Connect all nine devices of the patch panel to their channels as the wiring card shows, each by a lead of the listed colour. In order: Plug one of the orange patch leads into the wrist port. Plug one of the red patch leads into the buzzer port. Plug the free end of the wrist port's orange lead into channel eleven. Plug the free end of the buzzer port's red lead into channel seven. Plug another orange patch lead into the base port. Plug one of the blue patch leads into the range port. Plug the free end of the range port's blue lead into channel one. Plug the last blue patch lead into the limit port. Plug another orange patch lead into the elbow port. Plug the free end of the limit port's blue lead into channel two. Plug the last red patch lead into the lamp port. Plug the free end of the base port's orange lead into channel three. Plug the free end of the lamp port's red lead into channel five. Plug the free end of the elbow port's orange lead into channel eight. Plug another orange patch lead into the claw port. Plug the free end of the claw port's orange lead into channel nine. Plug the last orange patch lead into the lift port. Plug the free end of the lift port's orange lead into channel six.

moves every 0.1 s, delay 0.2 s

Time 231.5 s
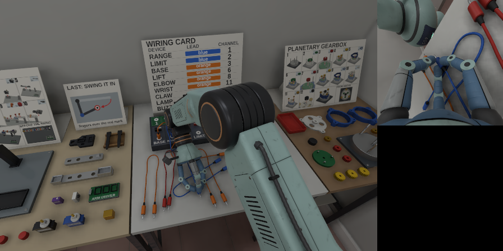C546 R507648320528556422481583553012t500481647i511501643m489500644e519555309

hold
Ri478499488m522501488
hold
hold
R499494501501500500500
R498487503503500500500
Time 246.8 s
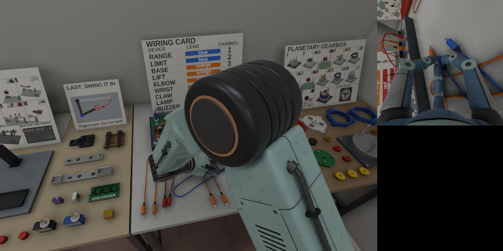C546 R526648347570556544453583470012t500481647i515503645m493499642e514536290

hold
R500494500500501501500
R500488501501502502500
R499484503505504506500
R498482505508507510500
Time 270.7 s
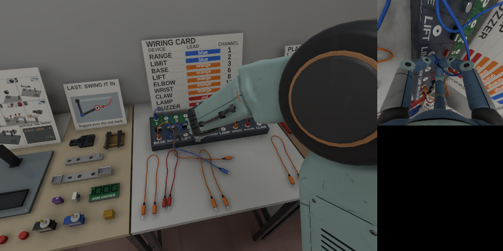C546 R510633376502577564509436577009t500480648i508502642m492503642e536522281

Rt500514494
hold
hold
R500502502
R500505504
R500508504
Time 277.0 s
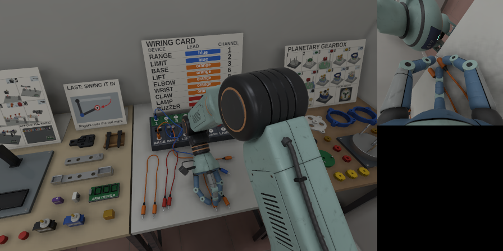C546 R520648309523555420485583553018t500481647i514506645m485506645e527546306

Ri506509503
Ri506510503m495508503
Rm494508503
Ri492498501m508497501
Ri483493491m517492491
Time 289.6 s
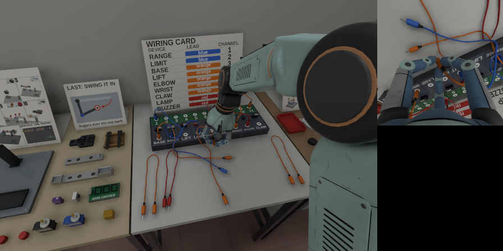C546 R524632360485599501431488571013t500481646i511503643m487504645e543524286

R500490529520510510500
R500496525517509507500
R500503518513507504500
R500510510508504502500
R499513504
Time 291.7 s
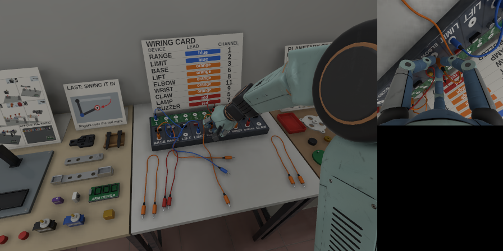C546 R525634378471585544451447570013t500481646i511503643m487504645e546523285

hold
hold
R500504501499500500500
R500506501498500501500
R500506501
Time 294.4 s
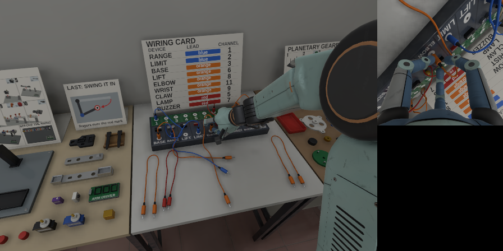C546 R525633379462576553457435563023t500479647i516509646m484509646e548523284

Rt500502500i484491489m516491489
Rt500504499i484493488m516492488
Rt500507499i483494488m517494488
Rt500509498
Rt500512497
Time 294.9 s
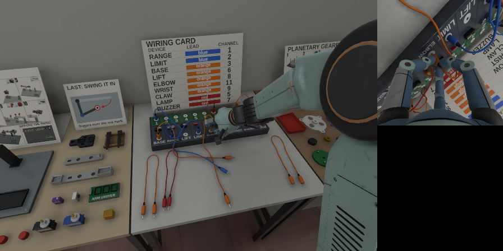C546 R525633379462576552457436563009t500480647i508502642m492503642e548523284

Rt500513496
Rt500514494
hold
hold
R498502503
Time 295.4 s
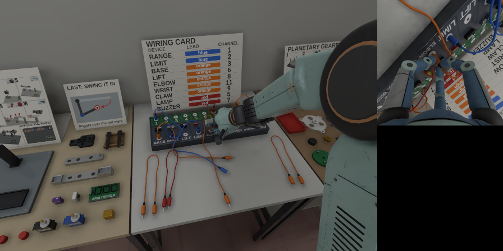C546 R525633378463577552456436563008t500482648i508504642m492504642e548523284

R497504504
R497507504
R497511504
R497511504t500498501
R497511504t500495502
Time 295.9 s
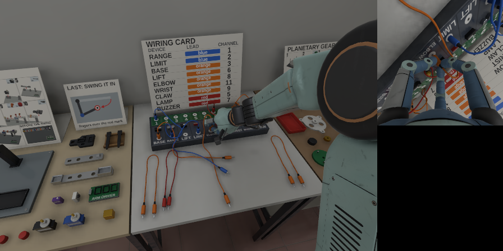C546 R525634379463577552456436563008t500485646i508506642m492507643e547523286

Rt500493502
R498506504t500494502
R499502502t500498502
R500499501t500504500
R500499500
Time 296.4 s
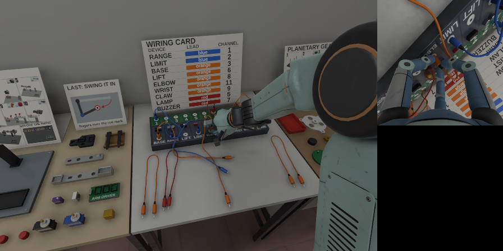C546 R524636380463576552457436563011t500478647i508505641m493505641e547524287

hold
hold
hold
Rt500502498i505505503m494505504
Rt500502497i514509506m486510507
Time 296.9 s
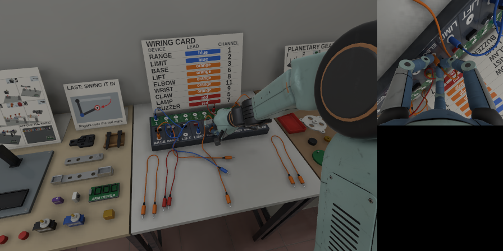C546 R525635379463577552457436563010t500477649i508503641m493503641e547524286

Rt500503497i515511507m484511508
Ri511507505m489507505
R500499500i502501501m498501501
R501495499t500502499i497498499m503498498
R502489497
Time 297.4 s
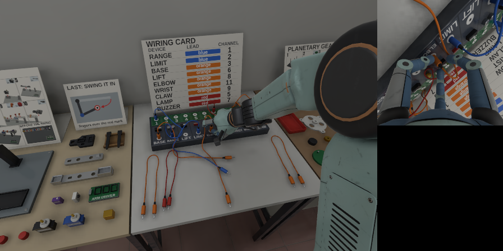C546 R525635379462576552457436563031t500478646i521513648m479513648e547524286

R504484493m502498499
R506480490498499501500t500500501
R505478486495495502500t500499501
R503480483491492502500
R500487482486488501500
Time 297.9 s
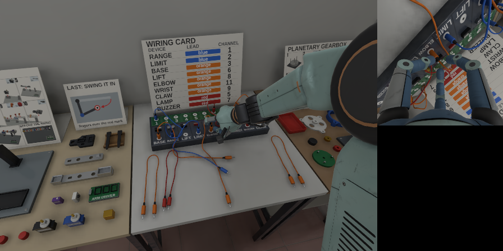C546 R526629376461577552457436563026t500480646i519511647m482511647e548520280

R498493481482486499500
R497498482479485496500
R496501484479486493500
R495503485479487489500
R495504486480488486500
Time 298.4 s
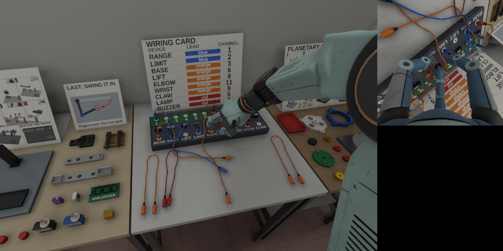C546 R525622366454586520443453567026t500479646i518511647m482510647e549520280

R495506488482489483500
R494508489483490482500
R494509488484492480500
R494510489486492478500
R494510489488493477500
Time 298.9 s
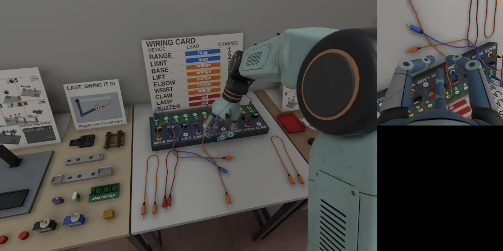C546 R524625357478595479422496562026t500479646i518511647m482510647e544527291

R494510490489494477500
R495511490491494476500
R495512490492494476500
R495513490493494475500
R495514491495494475500
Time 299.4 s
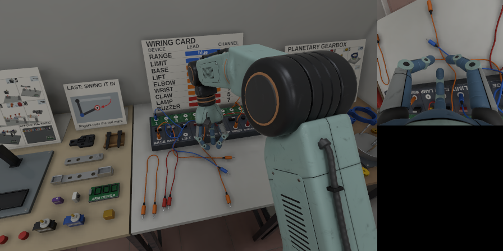C546 R522630350523588458424543548026t500479646i518511647m482510647e532538301

R496516491496495478500
R498517491497496481500
R501517493498497487500
R502517495499498492500
R502510497
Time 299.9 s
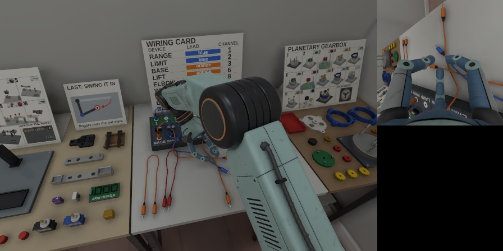C546 R521637345561565454446576536026t500479646i518511647m482510647e518552307

R501503499
hold
hold
hold
R510500495499501499500t500502500i496498499m504498499
R521500489498502498500t500506498i491495496m509495496
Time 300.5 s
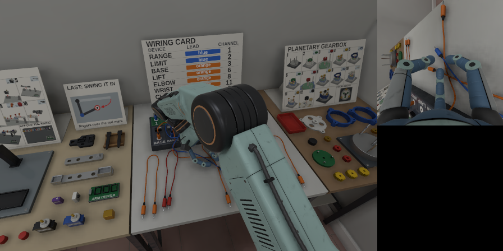C546 R522642344566560455450580534026t500479646i518511647m482510647e516556308

R525500486498503497500t500502499i496497498m504498498
R523501487498503497500t500500501i501500501m499501501
R516506491i504502502
R508511496499501500500
R502511498
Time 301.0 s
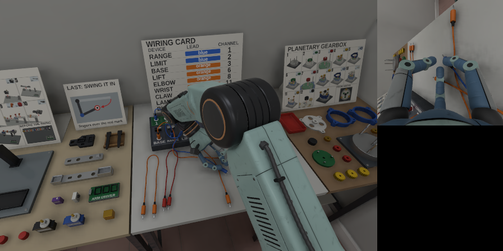C546 R531642338566556451455583534016t500482645i513508645m487508645e520552308

R501508500
R502505502
R502502503
R502501504
R502501505
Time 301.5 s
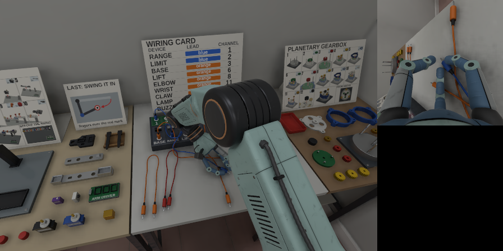C546 R534646337566556450455583533022t500481647i516509646m484510647e521554309

R502501506
R502500505m499500500
R502500503
hold
Rm499501500
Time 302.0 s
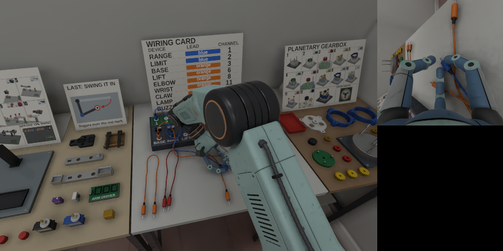C546 R535647340566556450455583533021t500481647i517509646m484509647e522555310

Ri500502501
hold
hold
hold
Ri499502500
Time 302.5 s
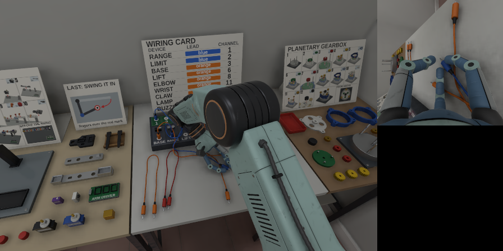C546 R535647340566556450455583533022t500481647i517509647m484509646e522555310

R499501501500498500500
R496501501500496500500
R494501501500494500500i499502499m500501500
R494501503500493500500
R495501503500495500500
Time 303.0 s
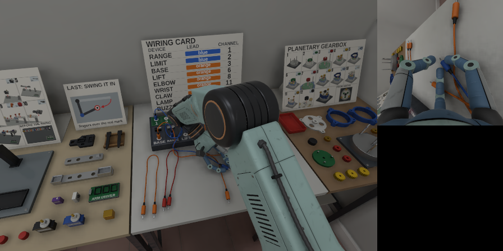C546 R535647340567556452454583532022t500481647i516509647m483509647e521555310

R498503501i501502500
Ri501503501
R500503500
Ri502504502
Ri502505502m500503501
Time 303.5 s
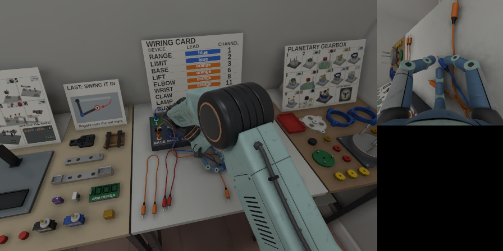C546 R533647341571556457452583529020t500481647i515508645m484508646e519555309

Rm500504501
Ri502506502m500505501
Ri503507502
Ri485493493m515494493
Ri484493492m516493492
hold
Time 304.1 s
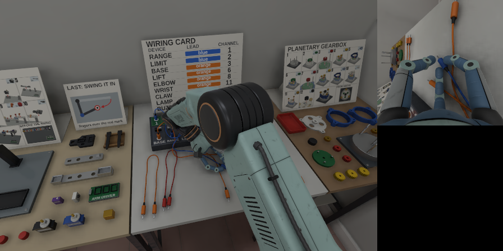C546 R533647341570556457452583529020t500481647i515507646m484507646e519555309

Ri489498495m512497495
Rm512499495
Ri490500496
hold
Rm511499495
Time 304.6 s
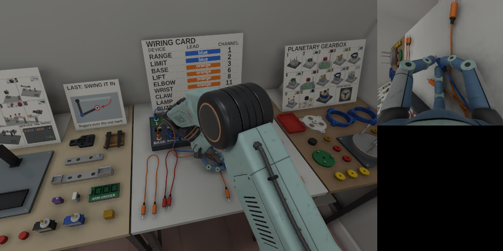C546 R533648341570556456452583529013t500481647i511502644m488503644e519556309

hold
hold
R499493501501500500500
R498485502502500502500
R495478505504500507500
R491473510507501512500
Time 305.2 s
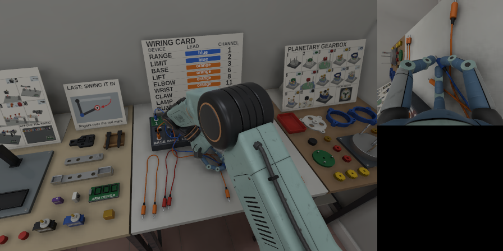C546 R533647341570556457452583529013t500481647i512502644m488503644e519555309

R485470515511502517500
R481470519514502522500
R478471522515502524500
R477473523515502524500
R476476525515501523500
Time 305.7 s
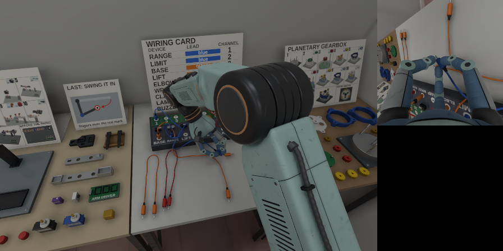C546 R526633348552579467434561543013t500481647i512502644m488503644e525540300

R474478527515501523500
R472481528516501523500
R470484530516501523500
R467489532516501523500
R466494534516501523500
